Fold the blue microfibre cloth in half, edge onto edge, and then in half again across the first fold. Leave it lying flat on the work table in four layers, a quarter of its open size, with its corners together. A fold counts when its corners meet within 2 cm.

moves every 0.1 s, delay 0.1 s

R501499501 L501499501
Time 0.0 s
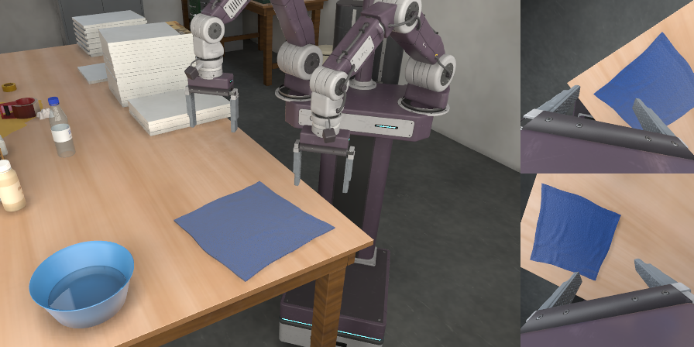C532 R466640531500600500404500526110e508540566 L536658484500600500404500526110e578559521

R503500495499502500500 L502500502500501500500
R506502485499504501485 L503502503500504500485
R509506473498506502500 L504504505500507500500
R511509463497508502470 L505506507500508500470
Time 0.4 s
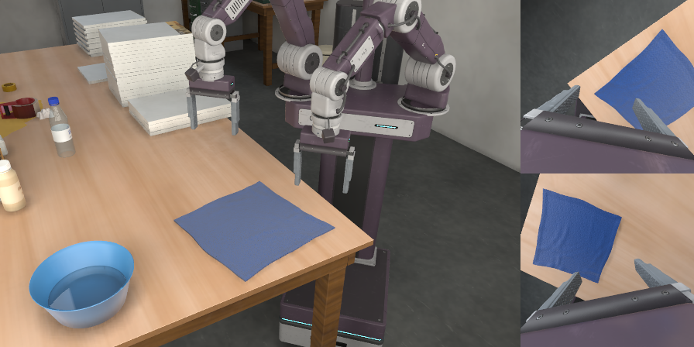C532 R467641525499600499405499532098e508540563 L537659485500600500405500532101e578559522

R513513456497509502500 L506508509500509500500
R515516451497510502486 L506511510500510500486
R516519448496510502500 L506513511500510500500
R516521447495510502487 L506514511500510501487
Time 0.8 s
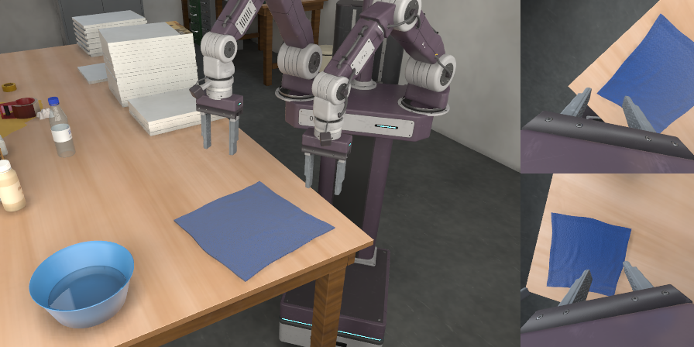C532 R473648504495600496411498545066e507545551 L539664489500600500411500545066e578558523

R517522448496509501500 L506515510500509501500
R516523449496509501486 L507516510500509500486
R515525450495509502500 L507517511500509500500
R515528451495510502485 L506518510500509500485
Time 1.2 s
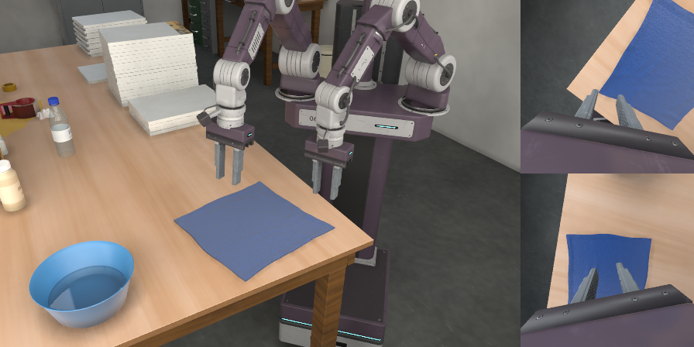C532 R479659483492599493418498557039e507556536 L541671493500600500418500557039e577559523

R515530452496510502500 L506519510500510500500
R514532453496510502500 L506521509500510500500
R513534456495510502500 L505523509500510500500
R512537459495511503500 L505524509500511500500
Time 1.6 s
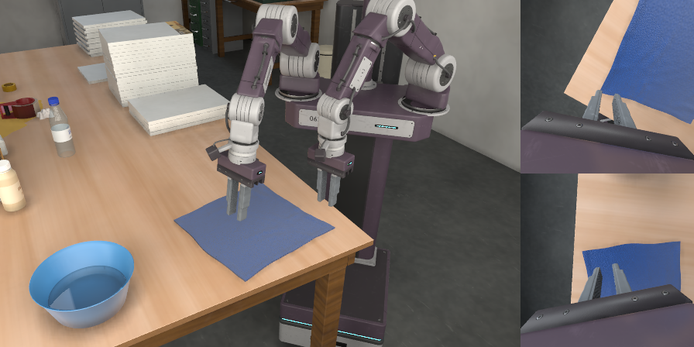C532 R485673463488599490427499569024e509572522 L543681497500600500427500568024e574562522

R510538466495509502500 L504523507500509500500
R508537475497505501500 L503522505500505500500
R505531484498502501500 L503519504500502501500
R503524492 L502514502
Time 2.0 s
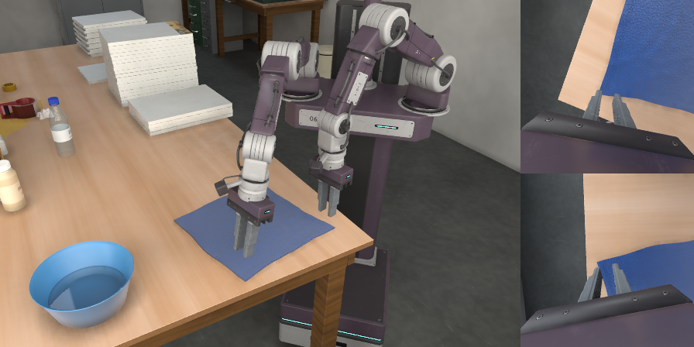C532 R489688452485598488434499575024e512590514 L544690499500600500434500575024e571568520

R501514497 L501508501
hold
hold
L501499501
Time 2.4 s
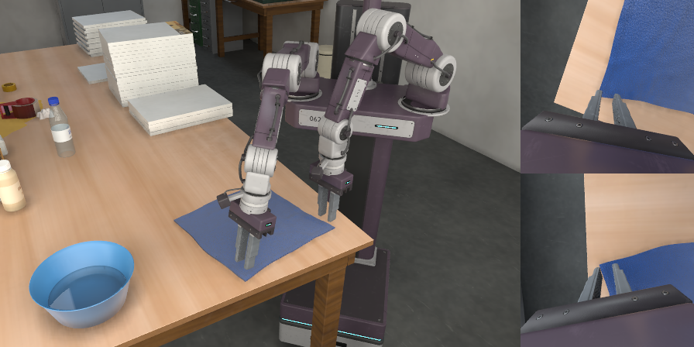C532 R489692451485598487434500575024e512593514 L544693499500600500433500575024e570569519

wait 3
R501498501 L501498501
hold
hold
R501499501
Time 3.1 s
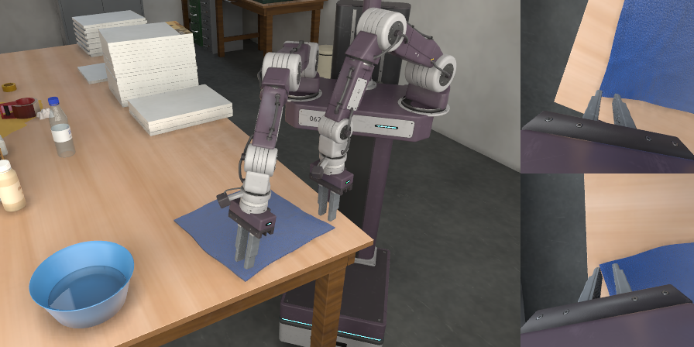C532 R489692451485598487434500575024e512593514 L545692499500600500433500575024e570569519

R501503501 L501503500
R501508501 L501509500
R501513501 L501514500
R501516501 L501516501
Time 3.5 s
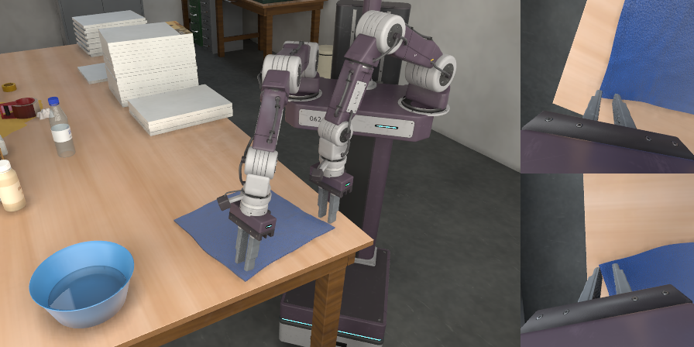C532 R489695451485598487434500575024e512596513 L545696499500600500433500575024e569572518

R501514501 L501514501
R501510500 L501510501
R501506500 L501506501
R500503500 L501503500
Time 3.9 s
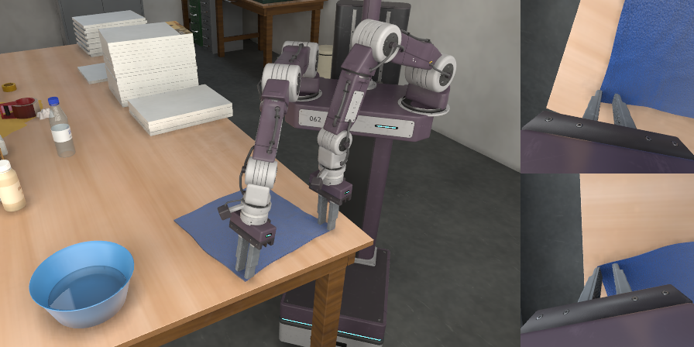C532 R489700451485598487434500575024e512600513 L545701499500600500433500575024e567576517

R500502501 L501502500
hold
hold
R500502501
hold
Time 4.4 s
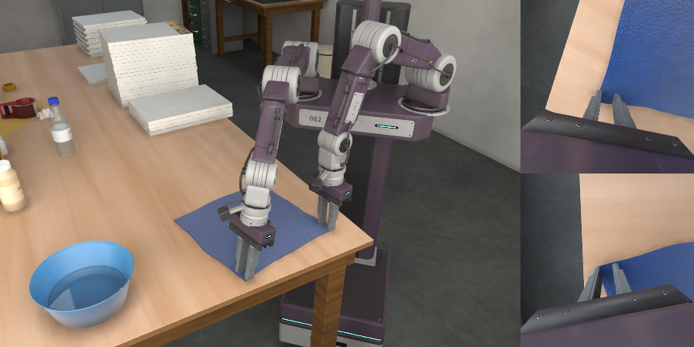C532 R489701451485598487434500575024e512601513 L545701499499600500433499575024e567576517

hold
R500501501500500500493 L501502501500501499492
L500502501
R499502502500500500490 L499501502500500500495
R498502503 L499501503
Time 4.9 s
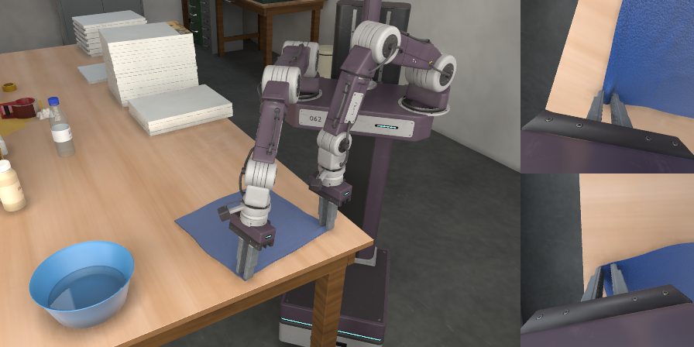C532 R489701451485598487434500575014e511601513 L544701499500600500434500575013e567576517

R498502504500500500493 L499502503500500500494
R498502504 L499502503
R498502504500500500497 L499502503
L499502503
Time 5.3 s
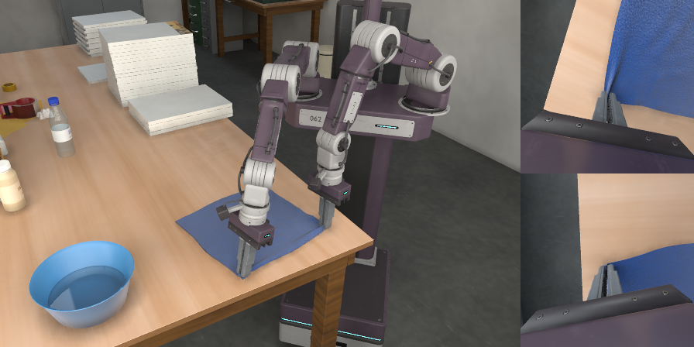C532 R488701452485598487434500575003e511599513 L544701500500600500434500575005e567576518

hold
L500501502
hold
R499502502500500500509
hold
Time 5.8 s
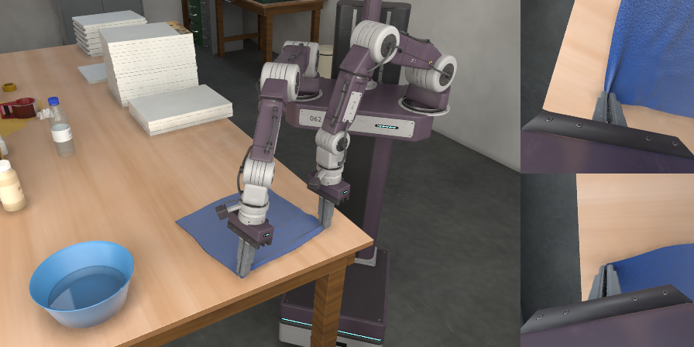C532 R488701452486598486434501575003e511599513 L544701500500600500434500575005e567576518

hold
hold
hold
R502495499 L502495500
R504487497500500501500 L505487497
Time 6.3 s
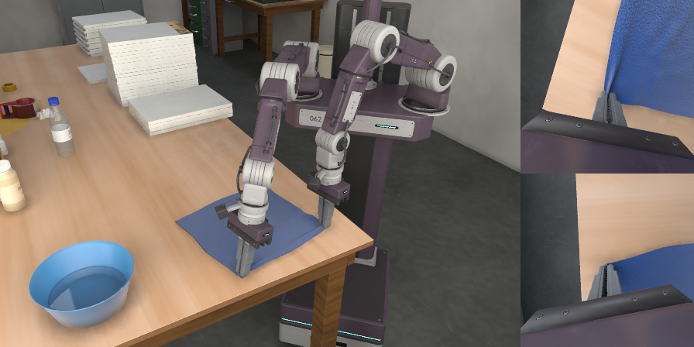C532 R488701452486598486434501575004e511599513 L544701500500600500434500575005e567576518

R507477492499500501500 L508478493
R511470490 L511471491
R513466488498500500500 L513467488
R514464486498500501500 L514465487
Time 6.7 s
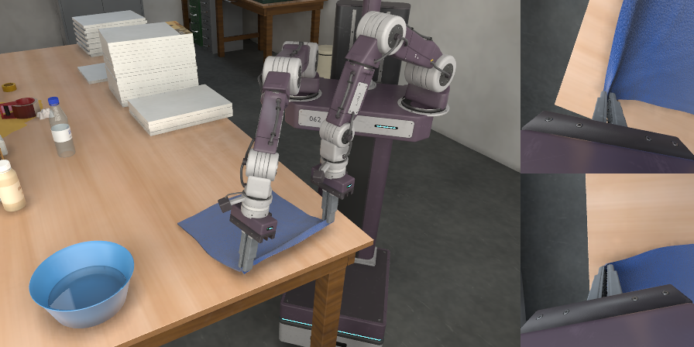C532 R491691448485598486434501575004e513593513 L547691497499600500434499575005e573567518

R514464485498500501500 L514465486
R513465486498500500500 L514465486
R512465487498500500500 L512466487
R510467490498500501500 L510467490
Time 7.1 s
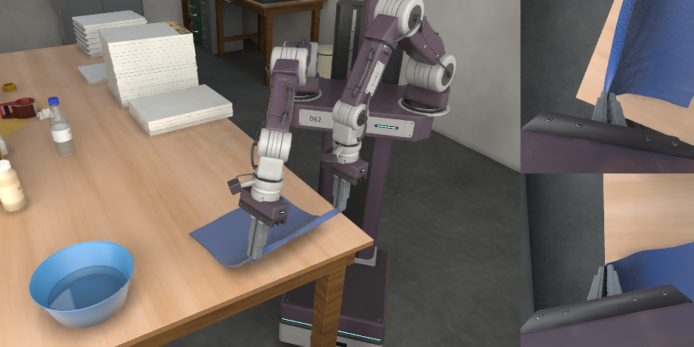C532 R496676442484597482434503575004e517588514 L552676490499600500434499575005e582557520

R507472494498500501500 L507473494
R504479498498500500500 L504480498
R501488500 L501489500
L500495501
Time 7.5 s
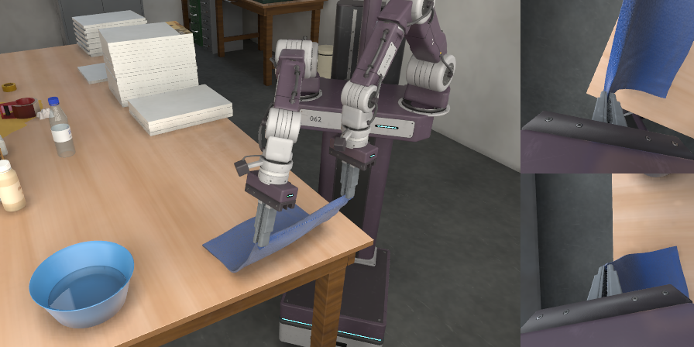C532 R499665439484597480434505575004e519584515 L555666488499600500434499575005e586553522

hold
hold
L501500501
hold
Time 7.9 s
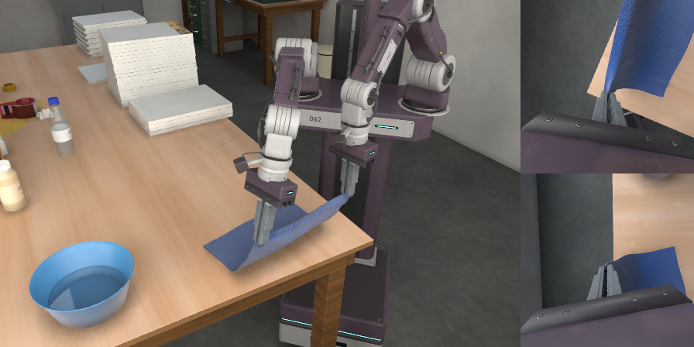C532 R499665439484597480434505575004e518584515 L554665488500600500434500575005e586553522

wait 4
R496504506500500499500 L496504506
R490509513500499498500 L491509512
R485514519500499496500 L485514518
R481517523501500495500 L481517523
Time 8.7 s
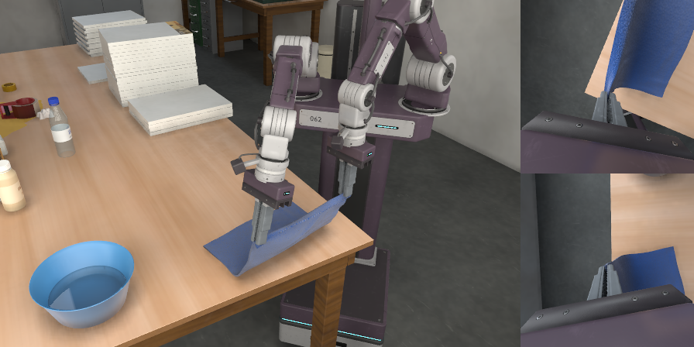C532 R496668443486597480433506574004e515581516 L552668491500600500434500575005e582555523

R479518525501500494500 L479520525
R478519526501499494500 L478520525500500500500
R478519526501499493500 L478520526
R478520527502499493500 L478520526
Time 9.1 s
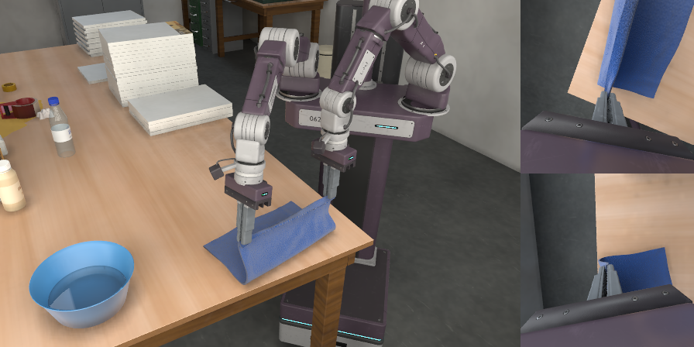C532 R487677453495598481434511574004e506579519 L542677501501600500434501575005e573560526

R478520527502499493500 L477520526
R478520527502499493500 L477520525
R479520526501500493500 L478520525
R479519525501500493500 L479520524
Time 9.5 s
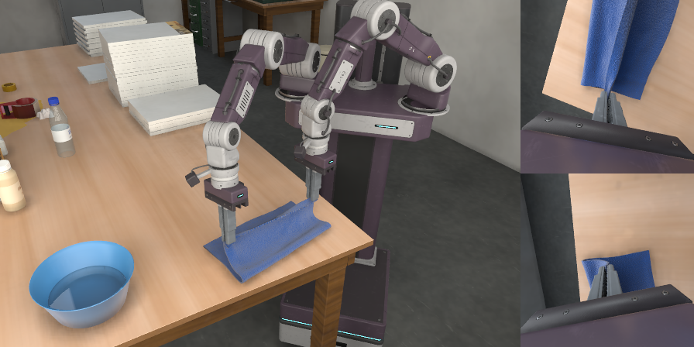C532 R477686464506599484434516574004e496583523 L532686512501600500434501575005e564567530

R482518523501500495500 L481518522
R485516520501500497500 L484516519
R489512514 L489512514
R493508510500499500519 L493509510500500501519
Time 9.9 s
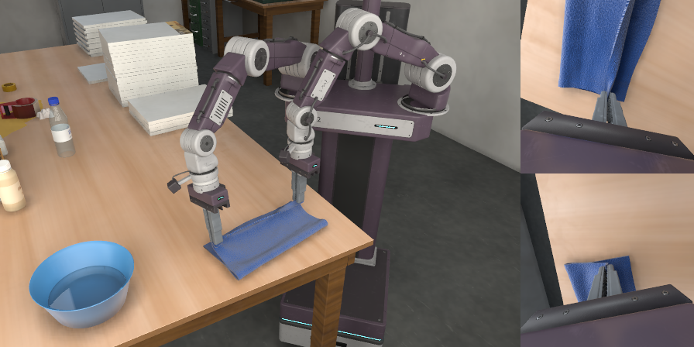C532 R469693473513598485435520574004e489588525 L524694520501600500434501575005e558574534

R497503505 L497504505
hold
R501499501
R501498501 L500498501
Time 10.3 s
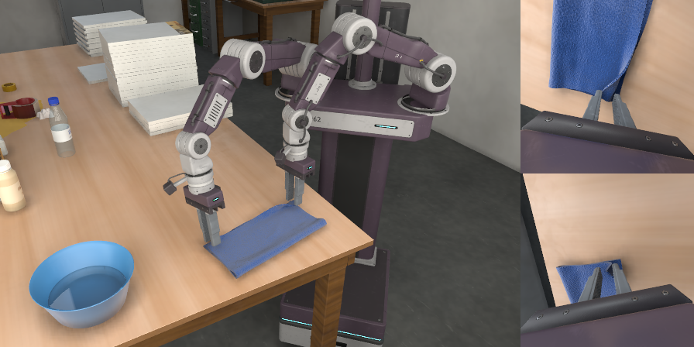C532 R467695474513598485435520573023e488589526 L523695522500600500434500575024e558575535

R499491504 L498491503
R497483506 L497483505
R497476506500496501500 L502475504
R499473505501491502500 L507471500
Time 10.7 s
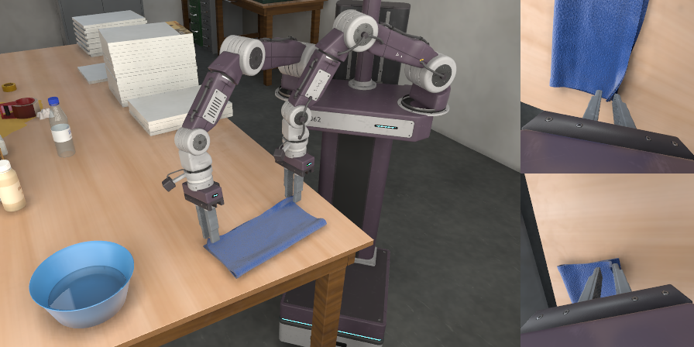C532 R466691476513598485434520573023e488584527 L522691523500600500434500575024e560571537

R501476502501483503500 L514473495
R503483499501475503508 L519478491
R505488497501472504500 L525482487
R507491496501471504500 L529483484
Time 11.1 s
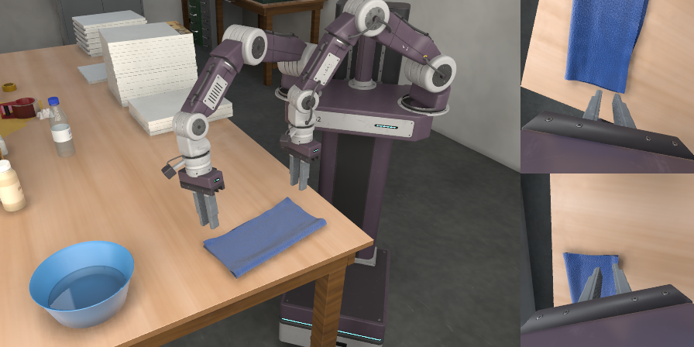C532 R466682476512599489416516551031e490581527 L528680520500600500434500575024e567562535

R509494495500471504500 L535484480
R510497494500471504500 L540486478
R510500493500471504500 L544488476
R510503493501471504500 L546490474
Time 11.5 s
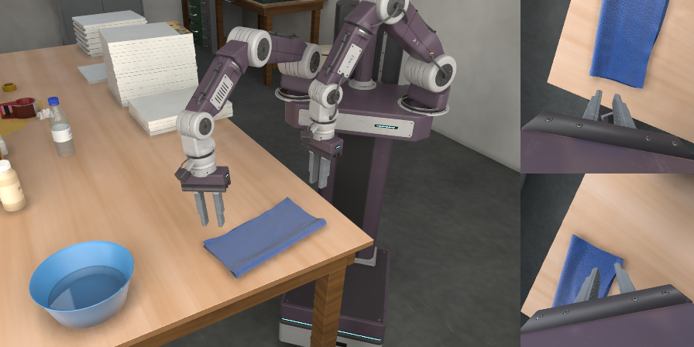C532 R470680473510599495401510511031e493582524 L543674512499600500434499575024e578554531

R511507493501472504500 L547491472
R511509493500472504500 L547493472
R510512493500472504500 L546495474
R509514493500472504500 L542496477
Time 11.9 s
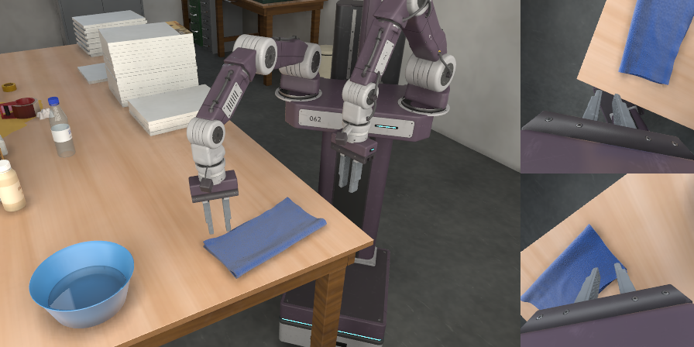C532 R474684470506600499405505469031e497587521 L562671500499600501434499575024e589549525

R508514495500474504500 L533497482
R506512497500478504500 L525498486
R504512499500485503500 L517499491
R503512499500491501500 L510499495
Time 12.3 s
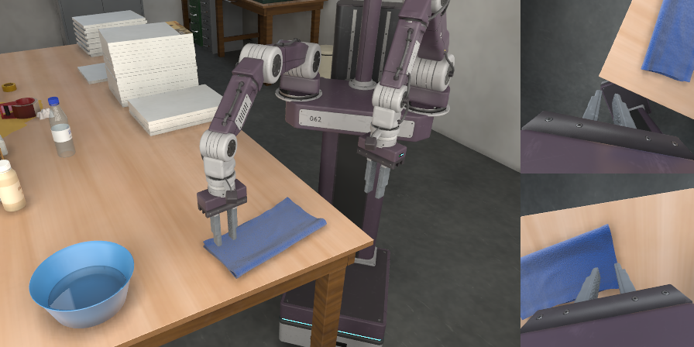C532 R477690468500600501422501438031e499591518 L575670493499600500434499575024e595548522

R501507499 L505500498
L502500499
hold
hold
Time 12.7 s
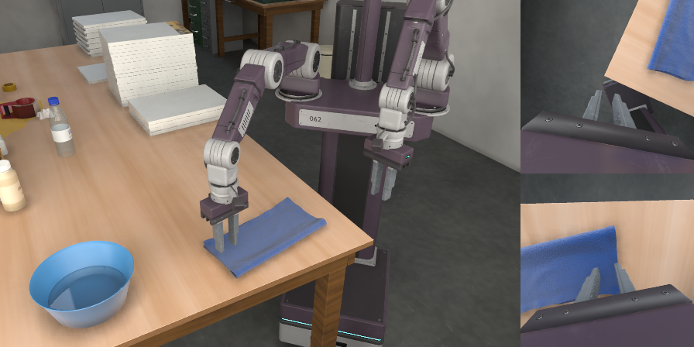C532 R477693468500600501425500434031e499593518 L577670492500600500434500575024e596548522

R501500501
R500504501
R499510501499499500500
R498514501
R499515502
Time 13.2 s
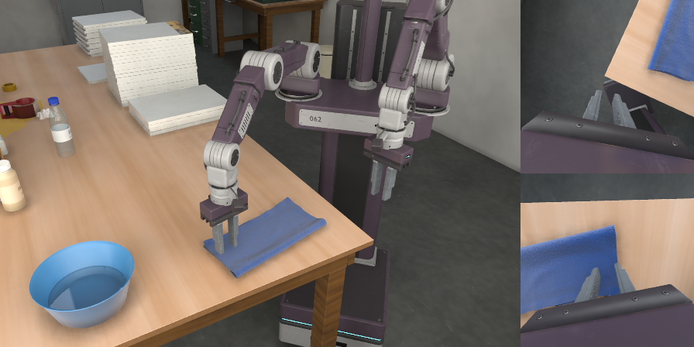C532 R476696468500600500425500433031e499595518 L577670492500600500434500575024e596549522

R500511501
R501508501 L501499501
R501505500
R501503500
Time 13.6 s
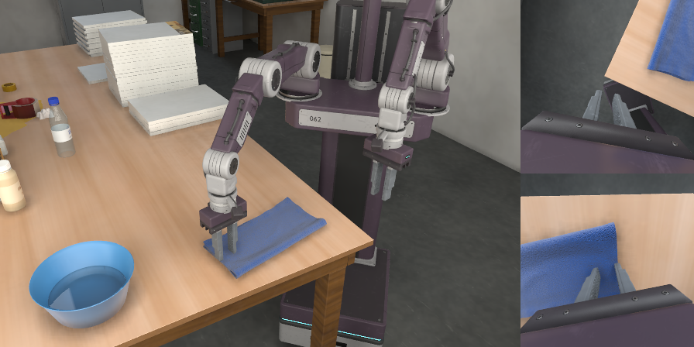C532 R476700468500600500425500433031e499598517 L577670492500600500434500575024e596548522

hold
hold
hold
hold
hold
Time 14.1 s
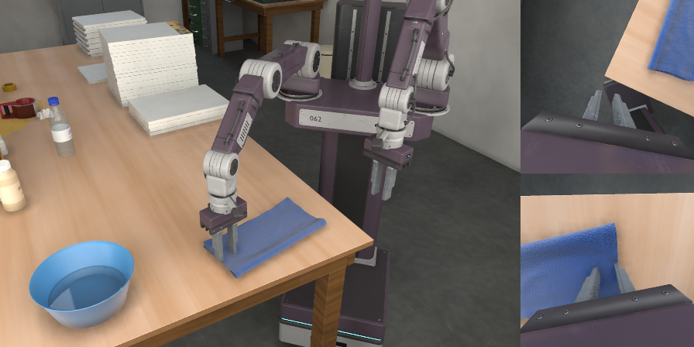C532 R476701468500600500426500433031e499599517 L577670492500600500434500575024e596549522

R501502501500500500490
R502501502
R503501503500500500490
R504502504500500500490
R505502504500500500490
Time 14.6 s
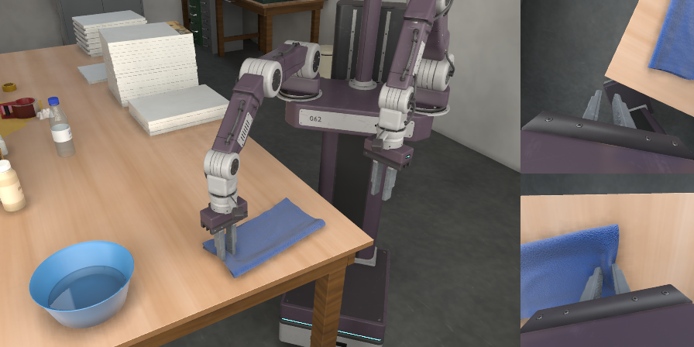C532 R477700468500600500426500433012e499597517 L577670492500600500434500575024e596549522

R505502504500500500495
R504501504
R503502504
hold
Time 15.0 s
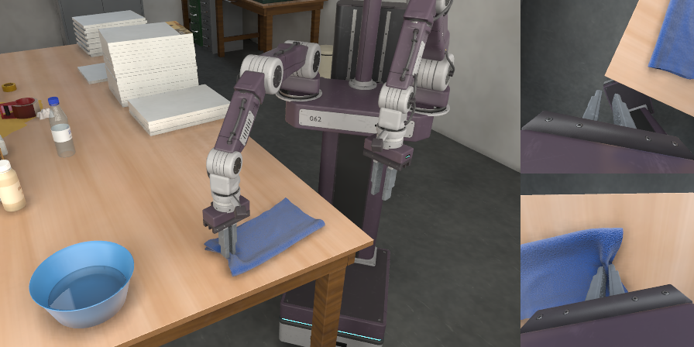C532 R478701469500600500426499433009e499596517 L577670492500600500434500575024e596548522

hold
R503493503
R506485507
R510476510
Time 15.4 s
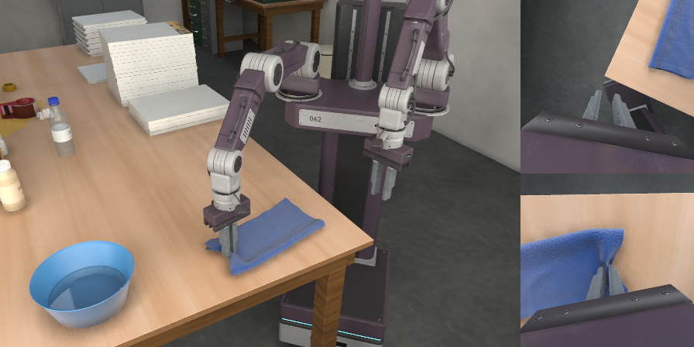C532 R479697471500600500426500433009e500592518 L577670491500600500434500575024e596548522

R515469513
R519465516
R521466519
R523469521
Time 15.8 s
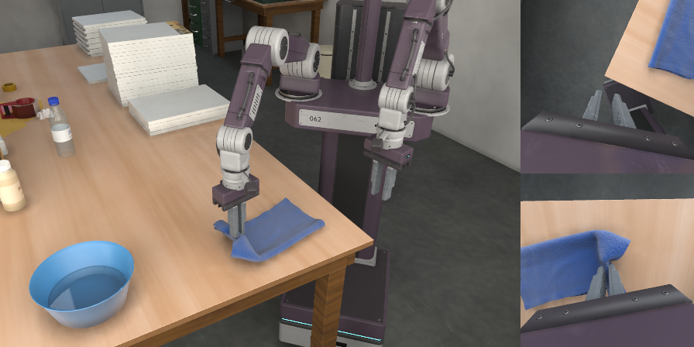C532 R487683477499600499425499433009e504575522 L577670492500600500434500575024e596548522

R523473520
R520479517
R515485514
R509492509
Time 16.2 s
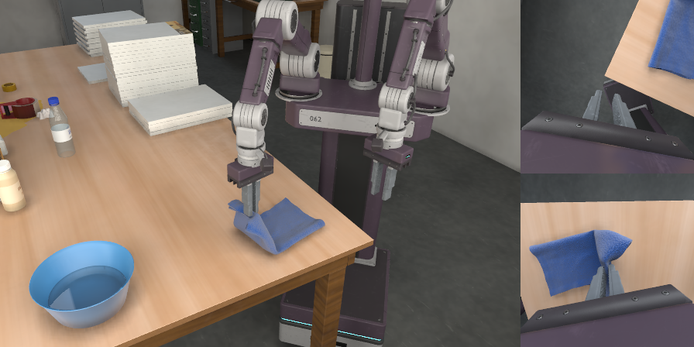C532 R494676484499600499425499433009e509564528 L577670492500600500434500575024e596548522

hold
hold
hold
hold
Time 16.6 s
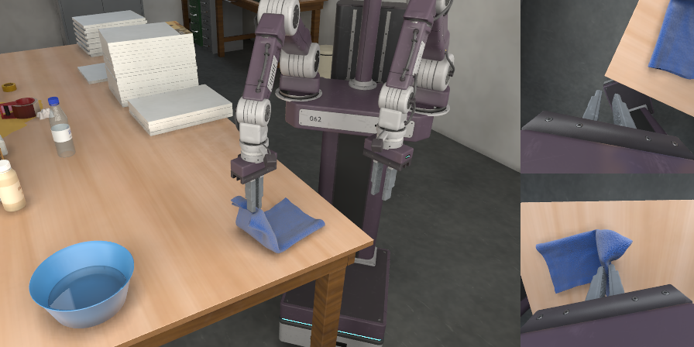C532 R494675484500600500426500433009e510563528 L577670491500600500434500575024e596548522

hold
hold
R508500507
R516501514
R523504521
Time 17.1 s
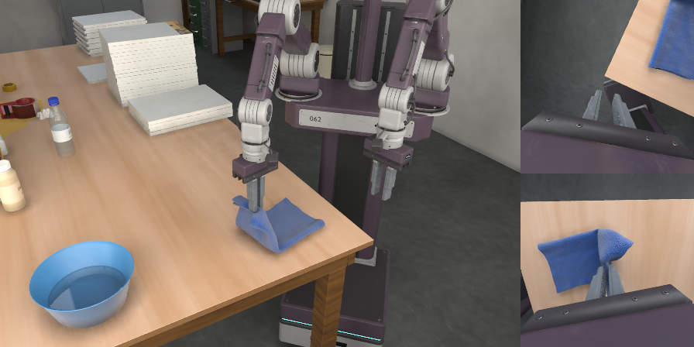C532 R497676487500600500425500433009e511561529 L577670491500600500434500575024e596548522

R528508525
R529514527
R529519527
R528522526
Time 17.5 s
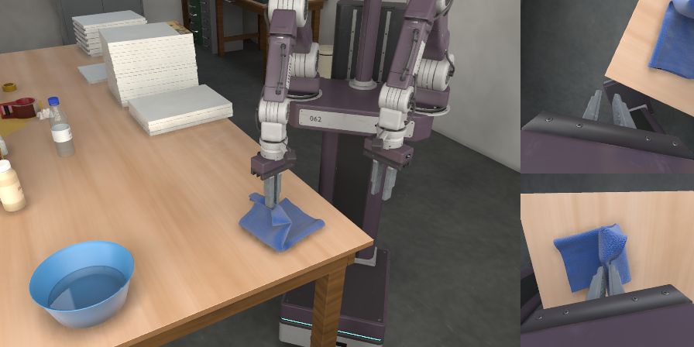C532 R509682498499600500425499433009e517559530 L577670492500600500434500575024e596548522

R527524525
R524523522
R520520519
R515515515
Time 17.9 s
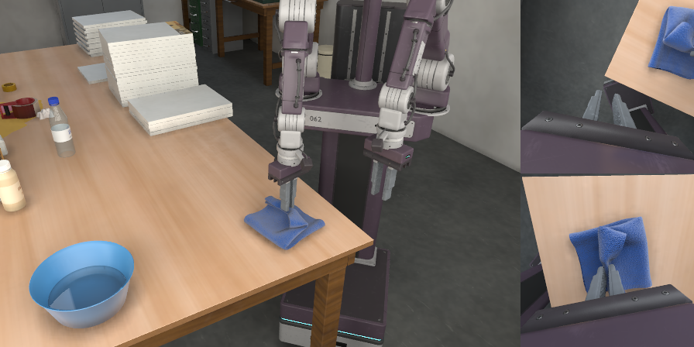C532 R519692507499600500425499433009e522563526 L577670492500600500434500575024e596549522

R510510511500500499515
R505505506
hold
R501500500
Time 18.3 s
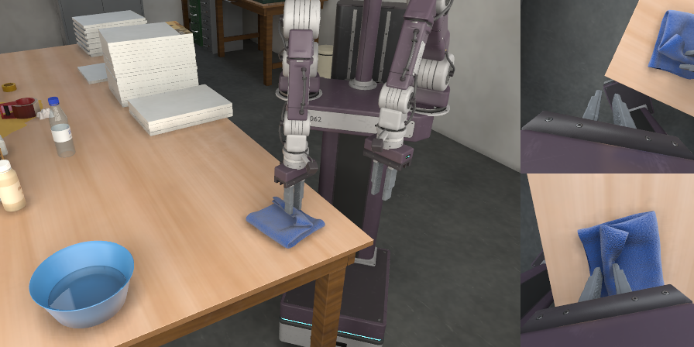C532 R522694510500600500425500433024e523564524 L577670492500600500434500575024e596548522

R502499501
R507499507
R514498513
R523494520
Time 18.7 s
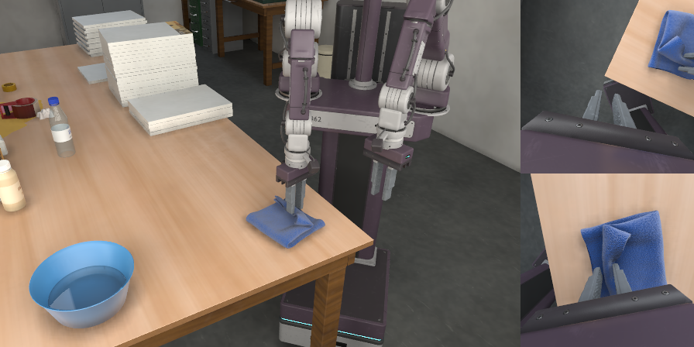C532 R525694512500600500425500433024e525564525 L577670491500600500434500575024e596549522

R527487521
R521476503
R513469481
R509478465
